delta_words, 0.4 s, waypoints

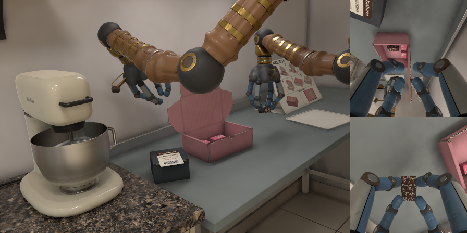R 356 356 1308, 0 100 0, -78 0 63, 46, tips 0 -33 178, 33 0 178, 1 33 177, -30 -1 177. L -78 238 1135, 46 82 34, -89 41 22, 32, tips 0 26 179, 25 0 179, 0 -26 179, -25 0 179. Base. Camera 1351, -2 27 96, 100 8 0

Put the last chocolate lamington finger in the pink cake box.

R left 44 up 2 near 33 ccw 14 close 4t500501500i497500499m499498500r502501499 L right 0 close 1t500500500i500500500m500500500r500500500
